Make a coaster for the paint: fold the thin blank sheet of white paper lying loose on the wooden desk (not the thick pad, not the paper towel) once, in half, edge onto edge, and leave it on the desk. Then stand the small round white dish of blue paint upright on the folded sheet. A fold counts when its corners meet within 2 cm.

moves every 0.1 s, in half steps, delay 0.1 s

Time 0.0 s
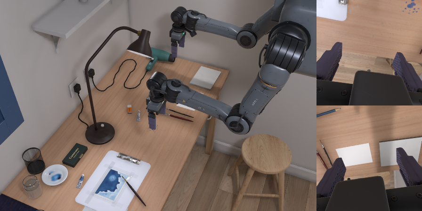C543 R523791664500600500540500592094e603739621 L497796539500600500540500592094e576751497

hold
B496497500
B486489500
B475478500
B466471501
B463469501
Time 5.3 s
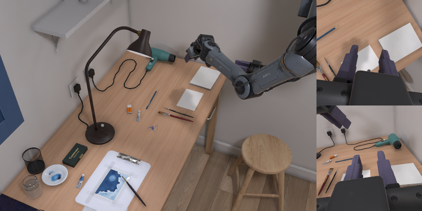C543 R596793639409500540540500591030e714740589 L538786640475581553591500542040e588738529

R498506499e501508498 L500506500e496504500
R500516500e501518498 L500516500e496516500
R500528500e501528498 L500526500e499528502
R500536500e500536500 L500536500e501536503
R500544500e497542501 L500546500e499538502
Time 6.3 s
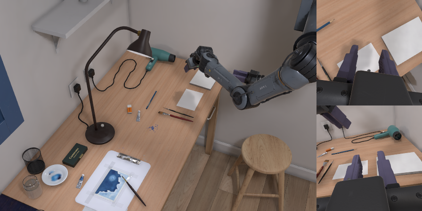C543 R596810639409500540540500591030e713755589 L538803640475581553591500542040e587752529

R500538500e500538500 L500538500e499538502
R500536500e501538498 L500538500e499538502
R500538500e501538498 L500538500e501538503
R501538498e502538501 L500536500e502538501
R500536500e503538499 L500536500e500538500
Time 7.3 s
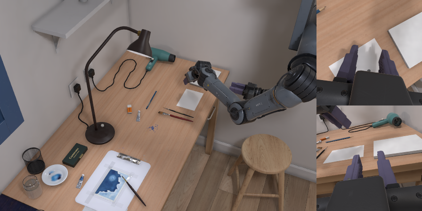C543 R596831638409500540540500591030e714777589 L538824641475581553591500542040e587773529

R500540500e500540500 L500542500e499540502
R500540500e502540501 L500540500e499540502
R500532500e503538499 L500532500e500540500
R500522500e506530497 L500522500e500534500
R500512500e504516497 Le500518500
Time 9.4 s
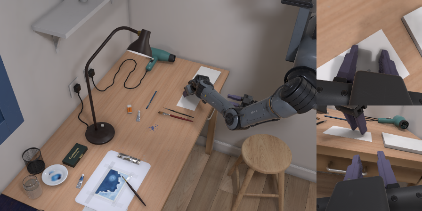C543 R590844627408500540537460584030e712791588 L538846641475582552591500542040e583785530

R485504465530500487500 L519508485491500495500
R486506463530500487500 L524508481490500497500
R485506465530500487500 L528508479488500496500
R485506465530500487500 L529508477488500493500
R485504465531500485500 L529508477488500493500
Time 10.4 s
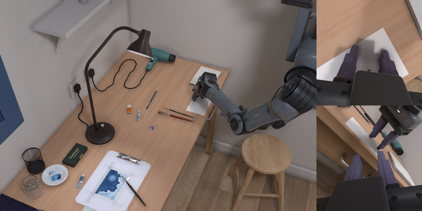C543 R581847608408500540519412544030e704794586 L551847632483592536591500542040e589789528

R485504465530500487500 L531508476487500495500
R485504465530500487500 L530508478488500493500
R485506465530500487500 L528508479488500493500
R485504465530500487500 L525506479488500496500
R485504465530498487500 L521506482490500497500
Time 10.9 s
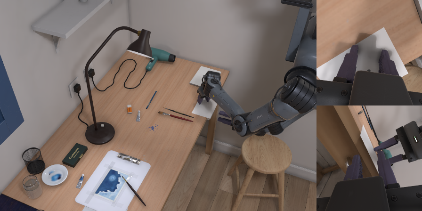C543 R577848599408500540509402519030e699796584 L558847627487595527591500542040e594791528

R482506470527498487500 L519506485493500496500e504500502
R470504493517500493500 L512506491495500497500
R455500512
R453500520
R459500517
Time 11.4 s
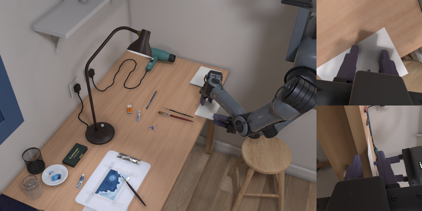C543 R568848596408499540501400500030e691798584 L562847624490597522591500542040e595791529

R477500508
R494500503
hold
hold
R502502501501500498470
R504502502
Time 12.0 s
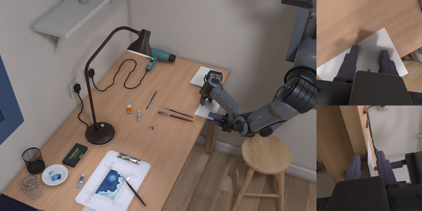C543 R563848597408500540501400500030e686799585 L562847624490597522591500542040e595791529

hold
R502500501
hold
hold
hold
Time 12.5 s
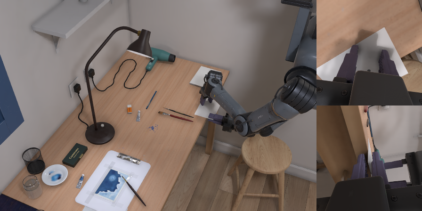C543 R564849598408500540500400500006e687799585 L562847624490597522591500542040e595791529

hold
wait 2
Le491496500
Le477490501
Le464484503
Le460480506
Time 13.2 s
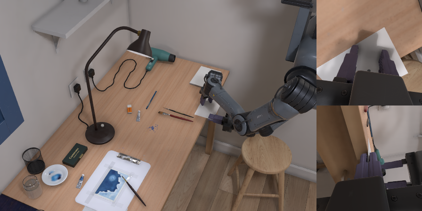C543 R564849598408500540500400500004e687799585 L562847624490597522591500542040e593790529

Le459476505
Le458472507
Le455470507
Le455468507
L501504498e457466508
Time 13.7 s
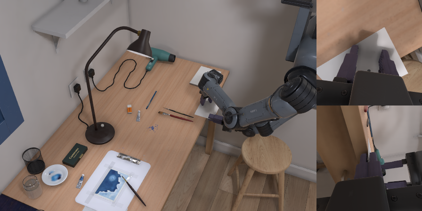C543 R564849598408500540500400500004e687799585 L562847624489597522591500542040e581783531

Le459462509
Le461460509
Le463458510
Le465458510
R501498498494500503500 L501506498e474466511
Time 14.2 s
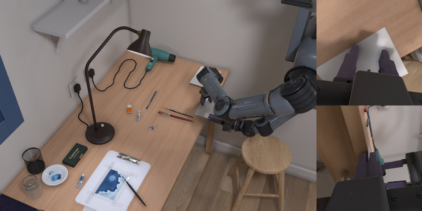C543 R564849598408500540500400500004e687799585 L562847624489597522591500542040e570772533

R501490498479500509500 Le488482505
R501484498470500513500
R502484501467500514500
R499484502467500514500 L498506499
R493484505467500514500 L493506501
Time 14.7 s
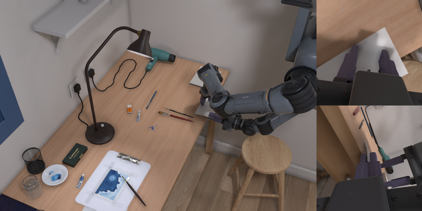C543 R564846598408500540507402516004e689798583 L562848624490597522591500542040e567768535

R483484511468500512500 L483506507
R474484515473500513500 L471506512
R467488519476498510500 L463506514
R462490520479498509500 L459506517
R462490520482500508500e470510513 L459506517
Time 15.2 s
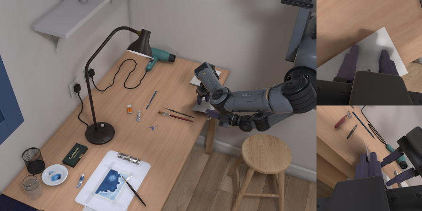C543 R558842601408500540520413546004e687798582 L556848627490597522591500542040e567765538

R463492518482500508500 L459506517
R467492519482500508500 L463506514
R474490515482498508500 L471506512
R484490512479498509500e490504515 L480496507
R495488509473500513500e500502513 L491478504
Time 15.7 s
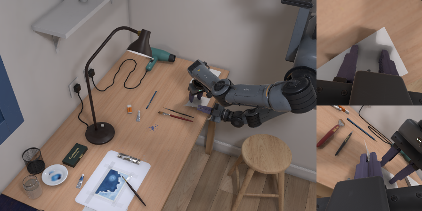C543 R549839607408500540526425561004e680800584 L546848631490597522591500542040e569760545

R501488510467500514500 L497460501
R504488509467500514500 L498446499
R505488507467500514500 L500442500500502500500
R506488510467500514500 L502446501500504500500
R505490512467500514500e509500505 L503458499501510498500
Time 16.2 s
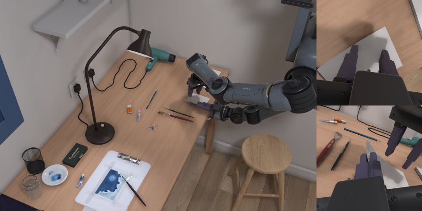C543 R549836609408500540535450580004e681800584 L545836631490597522591500541040e565756544

R505492512467500514500e508502511 L504474497502516496500
R505492512467500514500 L504484497504520497500
R505492512467500514500 L504488497503520499500
R506492510467500514500 L505490496503520499500
R507494513467500514500 L505492496504522497500
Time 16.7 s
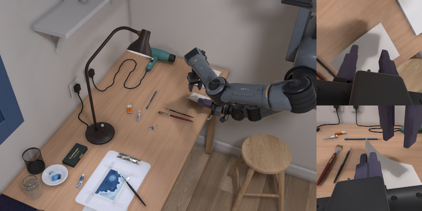C543 R550833613408500540539483590004e683799584 L546829631495597525596498527040e561754541

R505494512467500514500 L505490496505522498500
R505496512467500514500e508502507 L504490497505520498500
R506496515467500514500e508504514 L505492496505520498500
R507494517467500514500e507500504 L505490498504522500500
R507496513467500514500 L504490497504522500500
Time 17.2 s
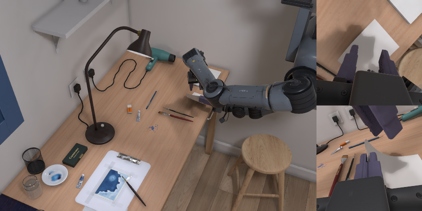C543 R551832616408500540539515591004e685799584 L547826630501595530599496509040e558754537

R505498512467500514500 L503490495505520498500
R505500512467500514500 L505490496505520498500e488492484
R506500515467500514500e505500507 L504490497506520501500
R508500515468500512500e508502515 L504490497506520501500
R508502515468500512500e504502505 L506490497507522499500
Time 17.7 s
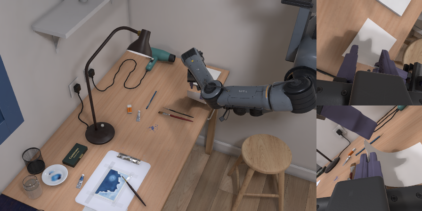C543 R553831620408500540534551579004e687799583 L548823629508594534599497487040e555753533

R507504513467500514500 L505490496507520499500
R505502512466500516500 L503490495506520501500
R506502515467500514500 L504490497506520501500
R508504515467500514500 L504490497507520499500
R506506515467500514500e503502511 L505496498507518499500
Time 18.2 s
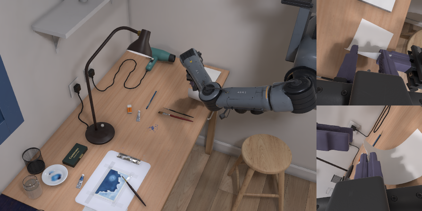C543 R555832624408500540525577559004e687799583 L549820628515591538594499467040e553752530

R506506515467500514500e505504516 L506508501504514502500
R506506515467500514500e500500504 L508518507500510500500
R508508515467500514500 L509518509500510500500
R506510515467500514500 L508518507500510500500
R506512515467500514500 L508520507500510500500
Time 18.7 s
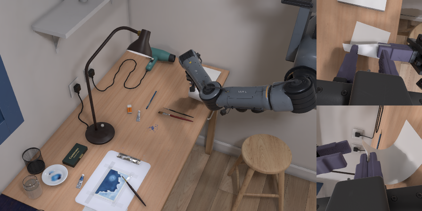C543 R557833628408500540513594531004e688799584 L551822629520590539589500454040e554752531

R508514518468500512500 L508520507500508500500
R513518527468500512500 L508518507500508500500
R512516525474500511500 L508514507500508500500
R507508513485500506500
hold
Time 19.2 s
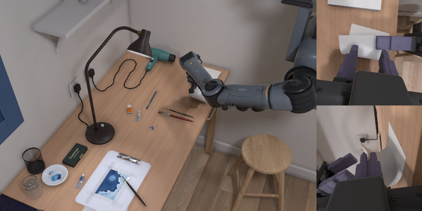C543 R559837634408500540500600502004e687799584 L553827630523590537585500447040e557752536

L498500499
hold
hold
Re505504512
Re512506532
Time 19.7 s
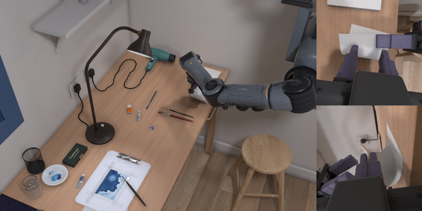C543 R559837634408500540500600500004e687799583 L553827631523590537585500447040e557752536

Re515508547
Re515508552
Re510508553
R502502501500504500500e505504541 L500502500500500500512
R512504507500514500500e498500499 L502510501500502500500
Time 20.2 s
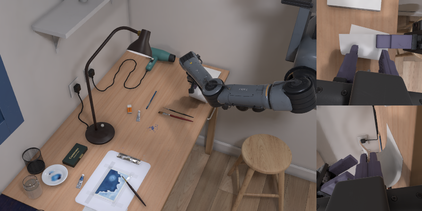C543 R559837634408500540500600500004e691801596 L553827631523590537585500447040e557752536

R522506510500524500500e490496463 L504518502500504500500
R526508507500528500500 L504520502500504500500
R520510509500524500500 L501522503500504500500
R510514507500514500500 L501524503500504500500
R503518504 L502524505500504500500
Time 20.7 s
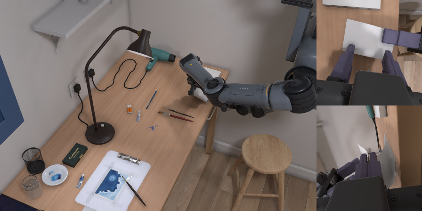C543 R564839636417500556500600500004e688800589 L554832631524590536583500444052e559753539

R502520501 L503526506500504500500
R500518500 L504528505500504500500
R500510500 L502532501
R500504500 L500534500
L500532500
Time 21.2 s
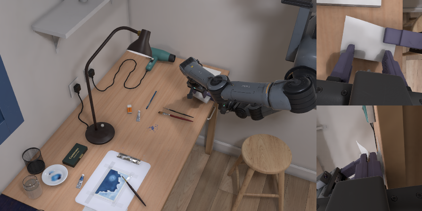C543 R565843637419499558499600500004e685800588 L554840632526590535581500441052e563754544

L502526501
L503522499
L501520498
L499520497
L500520496
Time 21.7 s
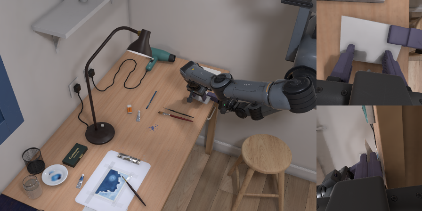C543 R565843637419500558500600500004e685800588 L554846633526590535581500441052e568754548

hold
hold
R499498497500500500515
R499496497500500500509
hold
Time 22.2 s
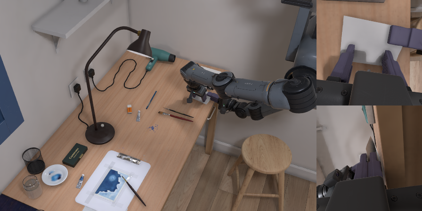C543 R565843637419500559500600500006e685800588 L554847633526590535581499441052e569754550

hold
hold
hold
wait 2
R531500476
R562500456500498500500
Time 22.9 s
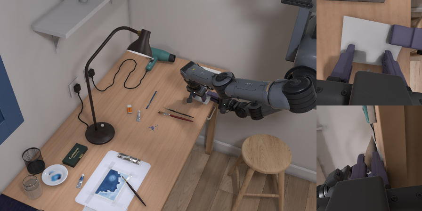C543 R565843637419500559500600500014e685800588 L554847633526590535581500441052e569754550

R584498454500496500500
R593496466500492500500
R597494480500488500500
R601494491500486500500e596464529 L502508492
R600494495500486500500e590460535 L502482492
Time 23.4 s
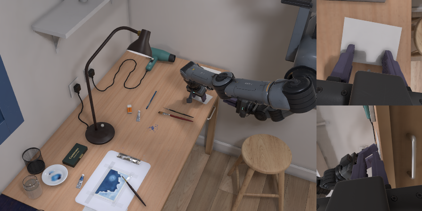C543 R590842628415501553501600500013e707793585 L554847633526590536581500441052e569754549

R600494495501484503500 L500448491
R599494494501484503500 L485428481
R590492497502486501500 L471426466
R556496498500492500500 L463434450
L461446447
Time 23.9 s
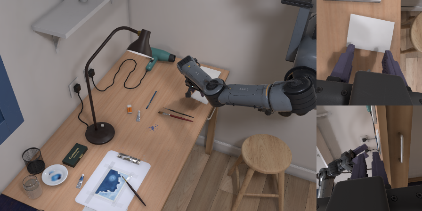C543 R616840626408501540501600500013e730779594 L550831627525590535581500442052e558753537

L473470465
L492490489
L504500502
R504500502
hold
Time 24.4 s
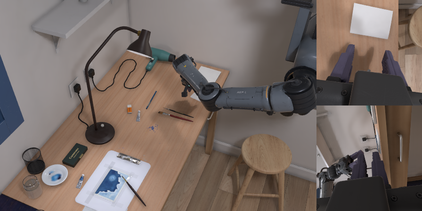C543 R617840626408500540500600500013e731778595 L546826621526590535581500441052e552752529

hold
hold
R500502500 L499500502
R498502499
L498500499
